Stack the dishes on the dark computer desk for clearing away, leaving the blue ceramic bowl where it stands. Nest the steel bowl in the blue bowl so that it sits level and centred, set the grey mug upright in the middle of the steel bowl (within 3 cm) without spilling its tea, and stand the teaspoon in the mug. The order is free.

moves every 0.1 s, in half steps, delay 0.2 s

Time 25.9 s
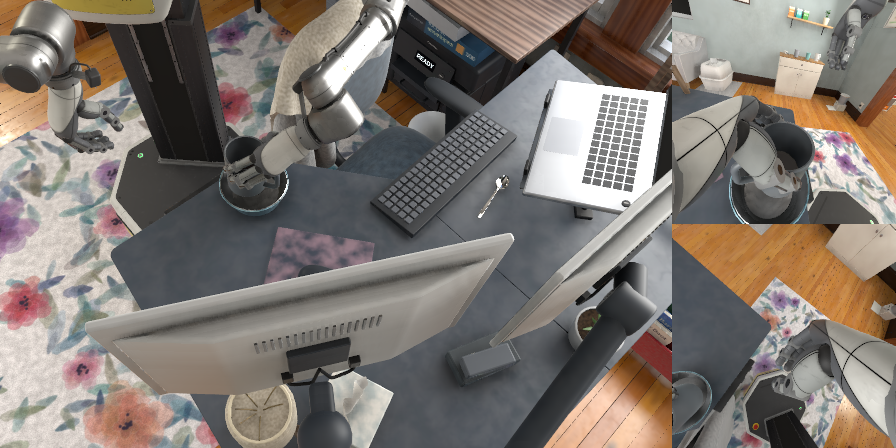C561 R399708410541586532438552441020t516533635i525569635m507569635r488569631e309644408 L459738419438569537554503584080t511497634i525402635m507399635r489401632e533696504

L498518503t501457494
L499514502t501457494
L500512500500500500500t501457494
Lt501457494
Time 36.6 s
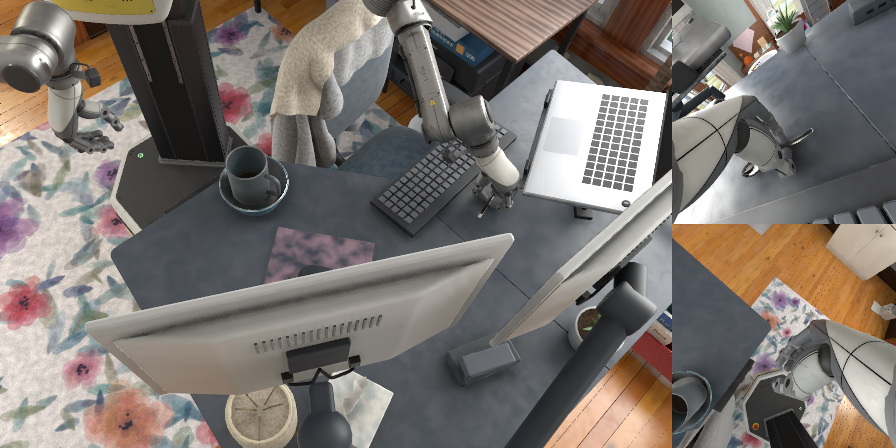C561 R399708411541586532438552441020t516533635i525569635m507569635r488569631e309644408 L597771415502600498421503561000t518461622i519437624m507453580r489456572e533696506

Lt501491496i502509495m500500499r500500498
Lt502482491i504518488m500500496r500500497
Lt503475485i505525481r500500497
L498500503t502478489i504520487m500500497r500500497
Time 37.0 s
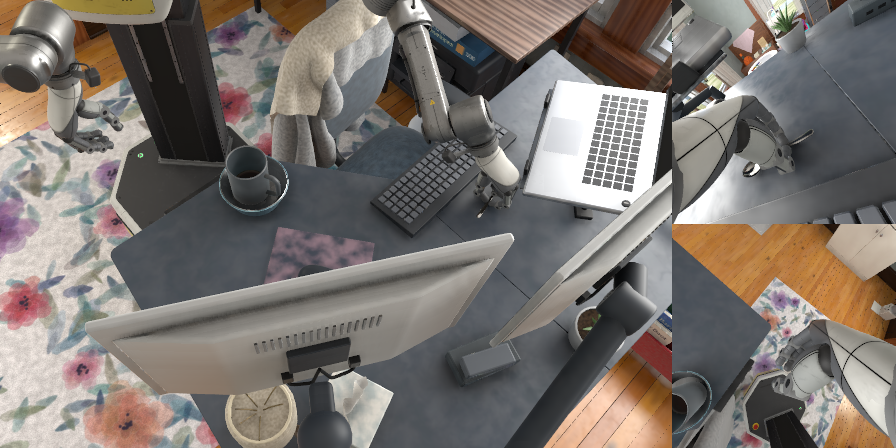C561 R399708411541586532438552441020t516533635i525569635m507569635r488569631e309644408 L597771415502600498421503561000t518457622i520440624m507453579r489456571e533696506

L498494503t502482492i504516491m500500497r500500497
L493484503t501486494i502512494m500500497r500500497
L481470509t501489496i502509496m500500497r500500497
L470460515t500493497i501505497m500500498r500499498e507462527
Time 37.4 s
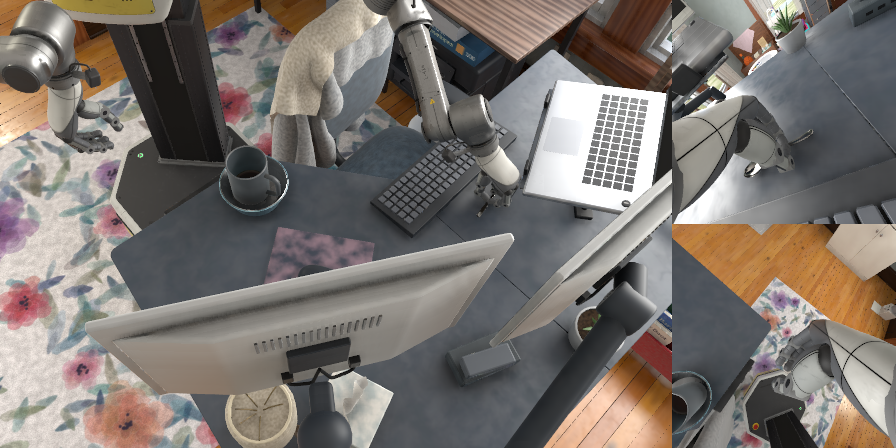C561 R399708410541586532438552441020t516533635i525569635m507569635r488569631e309644408 L597770415502600498421503561000t519455621i520444621m507453575r489456567e533696507

L464456516t500496499i499503499e506456533
L461456517t500498499i499502500m500500502r500499501
L467466516t500497499r500500502
L477476511m500500503r500501503
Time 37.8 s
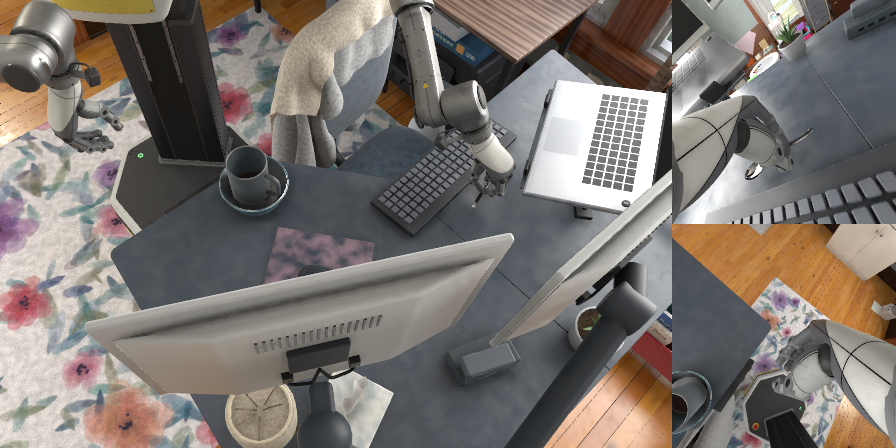C561 R399708411541585532438552441020t516533635i525569635m507569635r488569631e309644408 L592762418503600498421503561000t519455622i520443622m507453572r489456564e534689513

L487488505
Lm500500502
hold
hold
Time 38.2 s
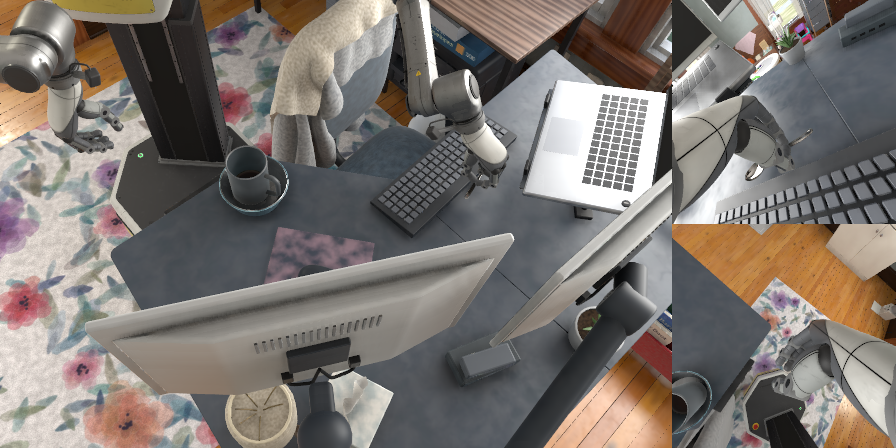C561 R399708411541585532438552441020t516533635i525569635m507569635r488569631e309644408 L586757420503600498421503561000t519456622i519442623m507453575r489456567e535685518

L487486508501504506500
L472470512502510514500
L456452518504518522500
L442438520505522528500
L433432518505524531500
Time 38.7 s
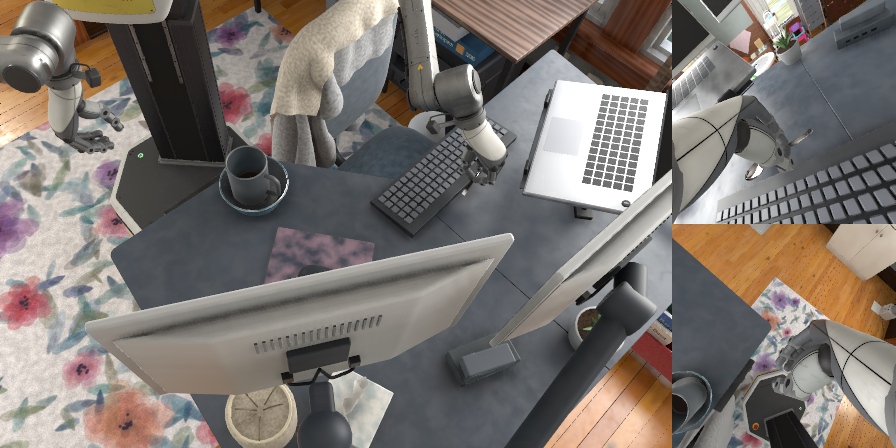C561 R399708411541586532438552441020t516533635i525569635m507569635r488569631e309644408 L584754421498600499423499564000t519456622i519442623m507453576r489456567e535680519

L428430515506526533500e498464516
L425426513506526533500e498496513
L425426513506526533500
L425428508506524533500
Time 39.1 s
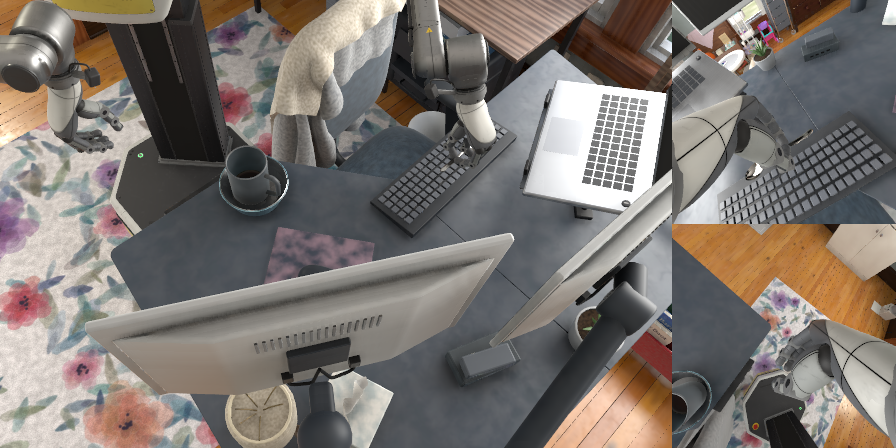C561 R399708411541585532438552441020t516533635i525569635m507569635r488569631e309644408 L570740425477597504437482576000t519456622i519442623m507453576r489456567e536666524

L422432506507524532500
L420432502505524531500
L418436498505524531500
L414442493507524532500
